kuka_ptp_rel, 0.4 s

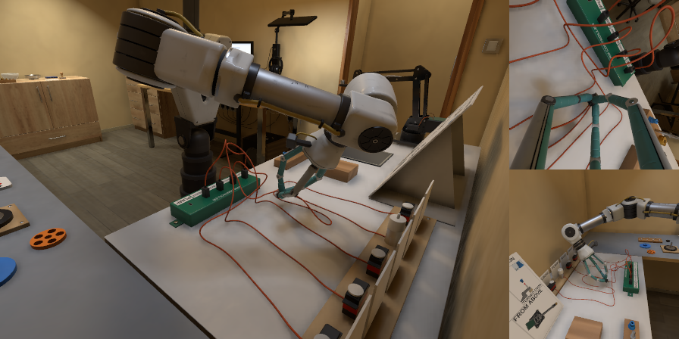R joints 102 32 -112 70 -57 100 97, 501 -141 42, -58 6 -81, -36 88 32, 5, tips 0 -11 198, 1 1 196, -11 10 199. Torso joints 255. Camera 822 -641 358, -58 71 -40, 77 64 1

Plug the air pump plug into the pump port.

PTP_REL {A1 4.57, A2 5.25, A3 3.65, A4 5.58, A5 -3.72, A6 0.38, A7 -12.20}
GRIP(7.8)
